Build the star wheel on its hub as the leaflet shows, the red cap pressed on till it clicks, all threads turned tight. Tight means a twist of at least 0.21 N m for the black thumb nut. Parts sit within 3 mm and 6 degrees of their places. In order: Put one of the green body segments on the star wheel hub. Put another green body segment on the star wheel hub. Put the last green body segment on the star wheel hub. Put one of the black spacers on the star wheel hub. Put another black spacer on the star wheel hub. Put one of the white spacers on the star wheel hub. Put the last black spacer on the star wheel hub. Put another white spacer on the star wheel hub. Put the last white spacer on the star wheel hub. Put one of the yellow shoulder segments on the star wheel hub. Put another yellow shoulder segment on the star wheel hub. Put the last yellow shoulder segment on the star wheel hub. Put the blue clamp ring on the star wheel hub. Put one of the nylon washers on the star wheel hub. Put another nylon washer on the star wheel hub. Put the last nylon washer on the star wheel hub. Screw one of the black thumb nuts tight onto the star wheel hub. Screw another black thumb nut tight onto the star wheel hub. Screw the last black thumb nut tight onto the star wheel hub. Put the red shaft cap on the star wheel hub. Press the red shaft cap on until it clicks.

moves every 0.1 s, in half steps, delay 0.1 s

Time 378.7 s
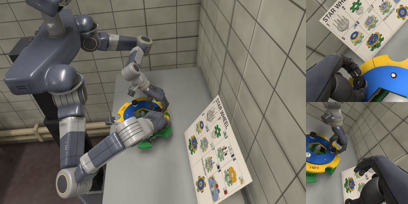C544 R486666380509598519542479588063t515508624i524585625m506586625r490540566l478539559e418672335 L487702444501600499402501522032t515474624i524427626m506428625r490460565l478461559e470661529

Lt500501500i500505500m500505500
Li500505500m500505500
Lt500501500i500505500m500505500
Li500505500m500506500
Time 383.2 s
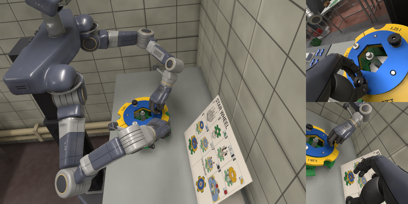C544 R489673373509598516548482586053t515513624i524581625m506581625r490540566l478539559e416675337 L488702444501600498570501571022t524471623i524433626m505436625r490457556l478459551e474650529

R532570436493514504500t500503500i500498500m500498500r500500499l501500500e493510507 L501492504t497508500i499493499m500493499r500501502l500501501
R531572434494514502500t501512498i499493499m500493499r500500498l500500499e498510508 L499474506502496499500t495516501i500483499m500483499r500502506l501503503
R531572434494514502500t499495501i500502500m500501501r500500501l500500501e502508506 L497456509500492500500t494517501i500482500m501482500r500501504l501502505
R531570434493514504500l500500501 L492450532497482502500t495513501i500490500r500501503
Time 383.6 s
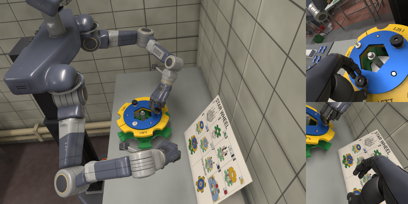C544 R497689359507599511557487581040t516521624i524576625m506576625r490540565l479539559e414677339 L488700445501600499567501574039t521479624i524424625m505426625r490459558l478460552e474649531

R532570436493514504500t499492501 L490454557495470503500i500498500m501496500r500501505l500500502e466484575
R533570438492514503500 L488460570495464503500t498502500l500499503
R533570438492514503500 L488466573495464503500r500500504
R534570435495514503500 L488468573495464503500t499500500l500500503
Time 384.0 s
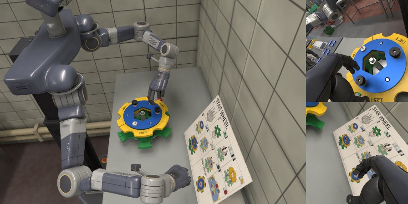C544 R504705344504600506566492575047t515516625i524578625m506578625r490540566l479539560e417678339 L487690455500600496551504586063t516492624i524414625m506415625r490460564l479461556e467645545

R533570433495514503500 L487470571495462503500e431492574
R528566444493514504500 L487470571495464503500
R522560457492514503500 L487470571495464503500
R513550477496510501500 L488468573494464502500
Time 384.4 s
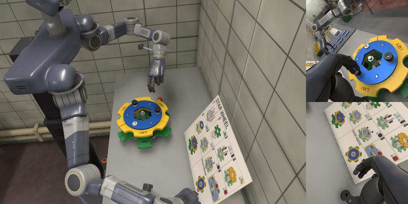C544 R511721330501600502574498568048t515515624i524578625m506578625r490540566l479539560e424676339 L485683470500600492525508596063t515492624i524414625m506415625r490460566l478461559e451645561

R504538492e509502503 L488468573494464502500e415494549
R500520500497502499500 L487468571496464501500
L485470572496464501500
L487470571496464501500
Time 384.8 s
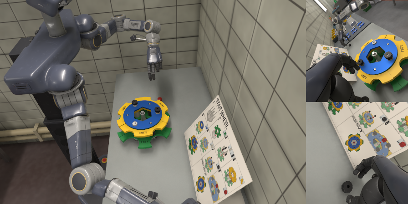C544 R513730326500600500577500564048t515515624i524578625m506578625r490540566l479539560e426677340 L482676485502599487497513599063t515492624i524414625m506415625r490460566l478461559e432644572

L487470571496464501500e412494519
L487470571494466499500e411494513
L486470566494466499500e412500508
L489476555494464499500e422502501
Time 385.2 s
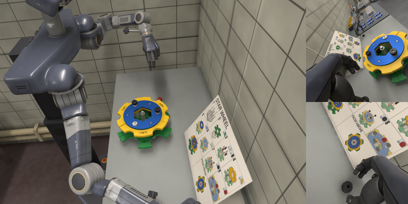C544 R513730326500600500577500564048t515515624i524578625m506578625r490540566l479539560e426677340 L480670501506599484471517594063t515492624i524414625m506415625r490460566l478461559e411644577

L491482542494466499500e438498497
L495490522497480499500
L497496507
hold
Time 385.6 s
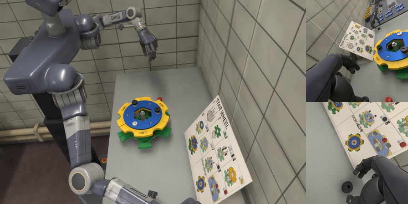C544 R513730326500600500577500564048t515515624i524578625m506578625r490540566l479539560e426677340 L478666510511598482451521584063t515492624i524414625m506415625r490460566l478461559e398644577

L500500500500500500500
R498500501t500506500i500496500m500496500
R498514501t500507500i500495500m500495500
R499528503i500495500m500495500
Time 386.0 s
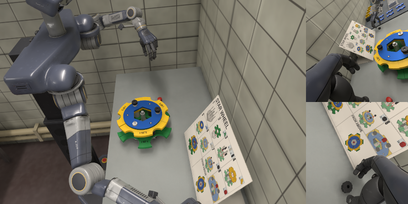C544 R513730326500600500577500564046t515516625i524577625m506577625r490540566l479539560e426677340 L479666510511598482450521584063t515492624i524414625m506415625r490460566l478461559e398644577

R501534502t500505500i500495500m500495500
R500532500t500504500i500495500m500495500
R498526501t500504500i500495500m500495500
R498520501500500500500t500504500i500495500m500495500
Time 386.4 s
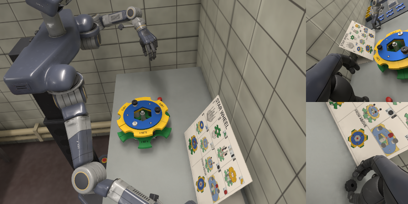C544 R513737326500600500577500564032t515524625i524570625m506570625r490540566l479539560e428678342 L479666510511598482450521584063t515492624i524414625m506415625r490460566l478461559e398644577

R498510501t500505500i500495500m500495500
R498502501t500505500i500495500m500495500
Rt500504499i500498499m500498499
Rt501512496i499495498m500495497r500500498l500500498
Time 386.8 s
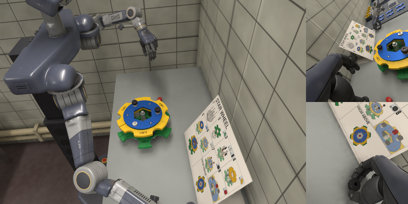C544 R514740327500600500577500564024t515526625i524565626m506565626r490540566l479539560e429679343 L478666510511598482450521584063t515492624i524414625m506415625r490460566l478461559e398644577

Rt502520493i499492497m500492496r500500497l501500497
Rt502522493i499491497m500490496
Ri499490497r500500497l501501497
Rt502520494r500500497
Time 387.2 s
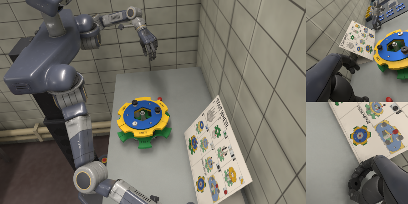C544 R514740327500600500577500564022t515529624i524565625m506565625r490540564l479539557e429679343 L479666510511598482450521584063t515492624i524414625m506415625r490460566l478461559e398644577

R498494501l500500498
R498488501r500500497l500500498
R497478499
R495466503500496500500r500501497l500501498
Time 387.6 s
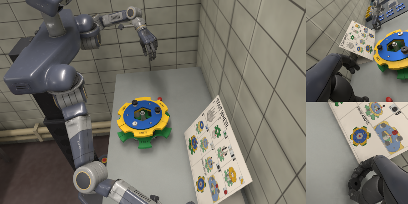C544 R514739327500600500577500564021t515529624i524565625m506565625r490540561l479540554e429679343 L479666510511598482450521584063t515492624i524414625m506415625r490460566l478461559e398644577

R487456523500484500500
R473452546500472500500e482494490
R464456562500464500500r500501498l500501499
R460462567500462500500
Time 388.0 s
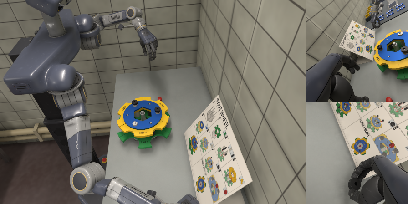C544 R511730332500600500569500572021t515529624i524565625m506565625r490541558l478541552e426678341 L479666510511598482450520584063t515492624i524414625m506415625r490460566l478461559e398644577

R460468570501462502500
R461470571501462502500
R459470572503462501500r500501499l500500499e487506502
R459470572503462501500e487502499
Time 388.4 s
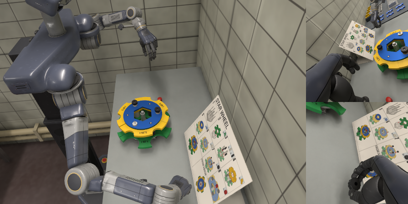C544 R502723346500600499546501589021t515529624i524565625m506565625r490542557l478542551e421680342 L478666510511598482450521584063t515492624i524414625m506415625r490460566l478461559e398644577

R460468570500464500500
R460468570500464500500
R460468570501462502500
R461468571501462502500
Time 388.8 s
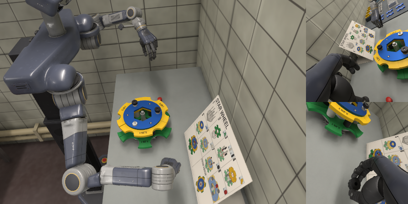C544 R494716362500600499519501598021t515529624i524565625m506565625r490543556l478541551e419681342 L478666510511598482450521584063t515492624i524414625m506415625r490460566l478461559e398644577

R461470571501462502500e507486488
R460470570503464501500e506472477
R460468567502464499500e510462472
R461468569500462500500e521464477
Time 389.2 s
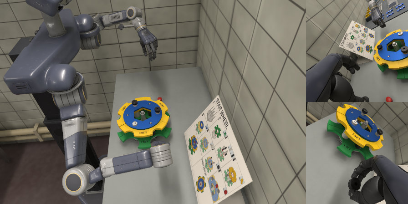C544 R485709378500600500490500600021t515529624i524565625m506565625r490543556l478541551e420678340 L479666510511598482450521584063t515492624i524414625m506415625r490460566l478461559e398644577

R460470570501462502500e531460477
R460470570501464502500e536468486
R460468570503464501500e543476496
R460468570503464501500e553464496
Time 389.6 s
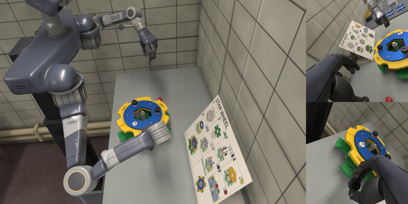C544 R477703393500600499463501593021t515529624i524565625m506565625r490543556l478541551e426670335 L478666510511598482450521584063t515492624i524414625m506415625r490460566l478461559e398644577

R460470570500464500500e559464499
R460470570500464500500e565478512
R460470570502462499500e570488526
R461470569503462501500e572490534
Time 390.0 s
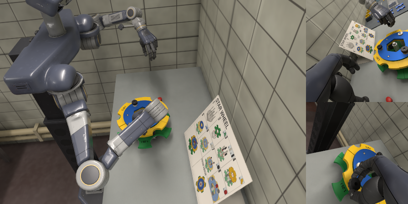C544 R468696408500600500438500579021t515529624i524565625m506565625r490543556l478541551e438664336 L478666510511598482450521584063t515492624i524414625m506415625r490460566l478461559e398644577

R460474567501464502500e575488542
R464484562500466500500e570490545
R475506543502476499500e544500534
R488524518502486499500
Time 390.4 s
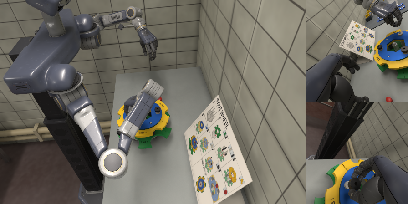C544 R460691423500600500419500558021t515529624i524565625m506565625r490543556l478541551e454661345 L479666510511598482450521584063t515492624i524414625m506415625r490460566l478461559e398644577

R494520502
R496508498
hold
hold
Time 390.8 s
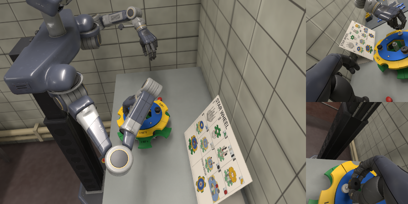C544 R459695426500600500415500553021t515529624i524565625m506565625r490543556l478541551e456663347 L478666510511598482450521584063t515492624i524414625m506415625r490460566l478461559e398644577

hold
hold
R499498498
hold
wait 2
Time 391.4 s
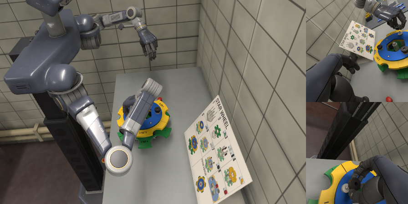C544 R459694426500600500415500553021t515529624i524565625m506565625r490543556l478541551e456663347 L479666510511598482450521584063t515492624i524414625m506415625r490460566l478461559e398644577

R499510498
R501520497503500501500
R499520498
R499516498
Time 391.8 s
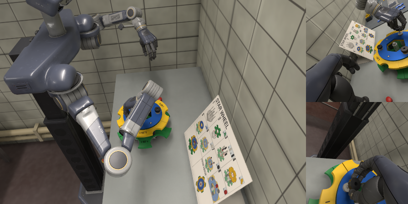C544 R459697426500600502415499553021t515529624i524565625m506565625r490543556l478541551e455664347 L479666510511598482450521584063t515492624i524414625m506415625r490460566l478461559e398644577

R499512498
R497510499
R497512499
R499512498500508500500
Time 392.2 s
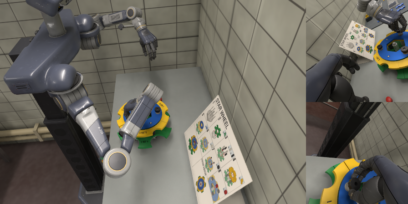C544 R459700426500600502415499553021t515529624i524565625m506565625r490543556l478541551e453666347 L478666510511598482450521584063t515492624i524414625m506415625r490460566l478461559e398644577

R499506498500546500500
R498502497500588500500e409524459
R498502497500608500500
R499502498500604500500
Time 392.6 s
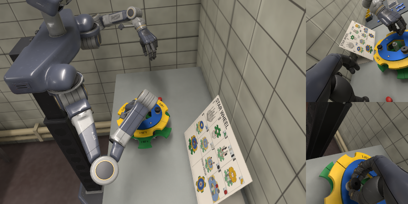C544 R459701426500600501446499584021t515529624i525564625m506565625r490543556l478541551e443669342 L479666510511598482450521584063t515492624i524414625m506415625r490460566l478461559e398644577

R499500498501566502500
Rt504520494i497490497
R500502500500504500500
hold
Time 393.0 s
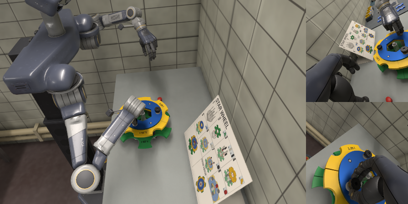C544 R459701426500600502483498598021t515529624i524565625m506565625r490543556l478541551e427674339 L478666510511598482450521584063t515492624i524414625m506415625r490460566l478461559e398644577

R499500498
Rt499500500i500505500m500505500l501500500
Rt500499500i500504499m501504499
Ri499504499m501504499
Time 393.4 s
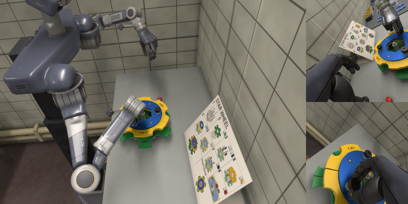C544 R459701425500600502483499598024t516528624i523567625m506567625r490543556l478542551e427674338 L478666510511598482450521584063t515492624i524414625m506415625r490460566l478461559e398644577

Rt500501500i499504499m501505499
Ri501507501m500506501
Ri502507501m500507501
Rm500504501
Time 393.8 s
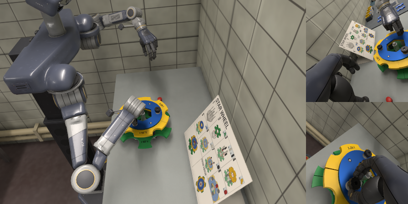C544 R459701425500600502483498599031t516527624i523574625m507573624r490543556l478542551e427674338 L479666510511598482450521584063t515492624i524414625m506415625r490460566l478461559e398644577

Ri500501500
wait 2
R479500509500492500500
R462498518500484500500
R466498532500480500500
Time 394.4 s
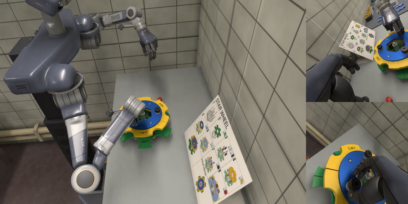C544 R458701426500600501481499598036t516526625i524576625m507576625r490543556l478542551e427674339 L479666510511598482450521584063t515492624i524414625m506415625r490460566l478461559e398644577

R481498541500478500500e558498519
R506500539500478500500e568494523
R528500527502480499500
R540500507502480499500
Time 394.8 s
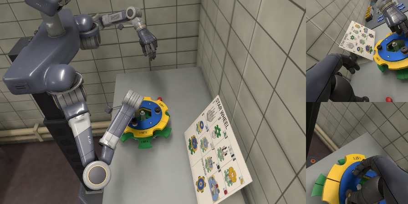C544 R454701433499600501465499594035t523527625i524576625m507576625r490543556l478542551e438674342 L478665510511598483450521584063t515492624i524414625m506415625r490460566l478461559e398644577

R542502484500480500500
R526504464500480500500
R503504450502478499500
R476502453502478499500
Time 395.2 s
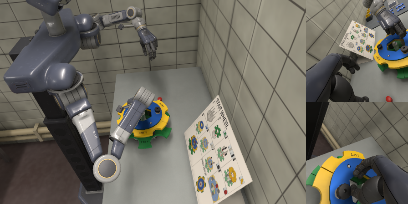C544 R461701432499600501452498588024t515538622i524576625m507576625r490543556l478542551e444672344 L479666511511598482450521584063t515492624i524414625m506415625r490460566l478461559e398644577

R457502468500478500500
R451500494498480501500
R454498518498480501500
R473498535500478500500e546496522
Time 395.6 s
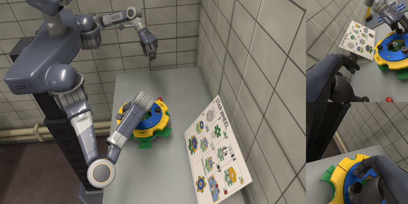C544 R455702426500600502439498579039t514522625i524576625m507576625r490543556l478542551e440671342 L479666509511598483450520584063t515492624i524414625m506415625r490460566l478461559e398644577

R496500541500478500500e559494531
R522500533500480500500e556492530
R538500518502480499500
R541502492502480499500
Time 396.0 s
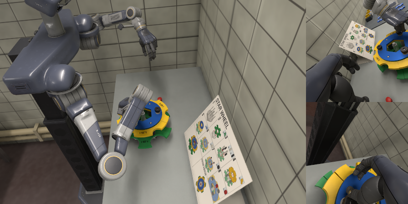C544 R452701432499600501427498569028t523534623i524576625m507576625r490543556l478542551e451670347 L478665510511598482450521584063t515492624i524414625m506415625r490460566l478461559e398644577

R533504471500480500500
R515504454500478500500
R490502449500478500500
R466500460500480500500
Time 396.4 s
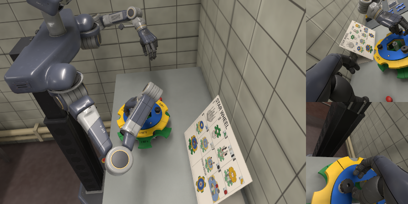C544 R459702430499600502418498557029t510533623i524576625m507576625r490543556l478542551e454668349 L479666511510598482450521584063t515492624i524414625m506415625r490460566l478461559e398644577

R452500479500480500500
R454500504500478500500e514496510
R464500526498478501500
R488500539500480500500
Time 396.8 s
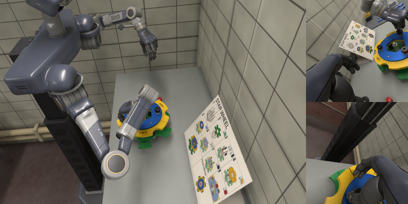C544 R452702424499600502410499543039t517522625i524576625m507576625r490543556l478542551e452668347 L478665509511598483450520584063t515492624i524414625m506415625r490460566l478461559e398644577

R510500541500480500500
R532500527500478500500
R544502505500478500500e538468518
R539504479502480499500e526452495
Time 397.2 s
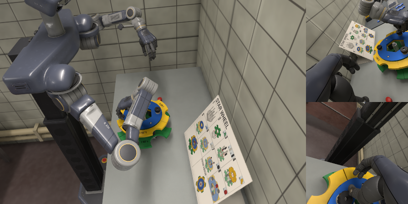C544 R452701431498600501404498529024t519537622i524576625m507576625r490543556l478542551e462666355 L478666510511598482450521584063t515492624i524414625m506415625r490460566l478461559e398644577

R526504459500480500500e512452482
R503502450500480500500e501456476
R480500451500480500500e493468476
R460500469500478500500e500472486
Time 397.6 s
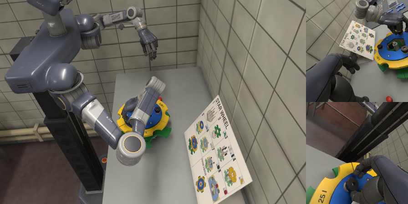C544 R458702426498600501401498514036t510526624i524576625m507576625r490543556l478542551e465657353 L479666510510598482450521584063t515492624i524414625m506415625r490460566l478461559e398644577

R454498492500478500500e514472503
R462498518500480500500e529482529
R477500534500480500500e536494543
R500500540501478502500
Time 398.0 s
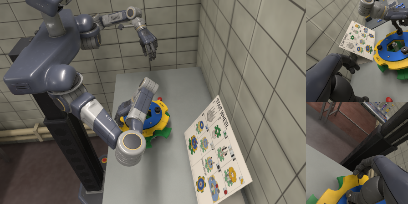C544 R451702423499600500400499498036t522525625i524576625m507576625r490543556l478542551e467651353 L478666509511598483450520584063t515492624i524414625m506415625r490460566l478461559e398644577

R521500536500478500500
R538502518500480500500
R546504494500480500500e517472515
R537504469502480499500e509452496
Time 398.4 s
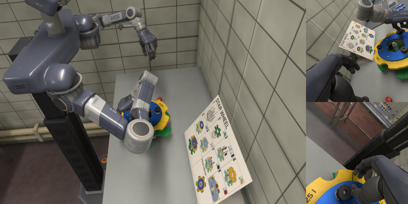C544 R453702429498600500402498483023t515538622i524576625m507576625r490543556l478542551e474651363 L478666510511598482450521584063t515492624i524414625m506415625r490460566l478461559e398644577

R519502452501480497500e501450483
R490500449500478500500e497456481
R471500459498478501500e498470487
R457498483500480500500e503490505
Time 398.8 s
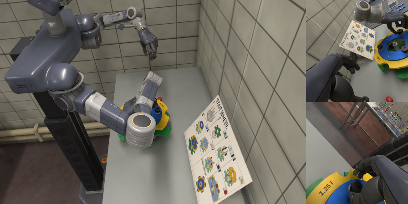C544 R458702422499600500405499468039t513522625i524576625m507576625r490543556l478542551e475641360 L479666510510598482450521584063t515492624i524414625m506415625r490460566l478461559e398644577

R454496504500480500500e512500521
R462490511500478500500
R469484511501478502500
R488478508500478500500e516470525
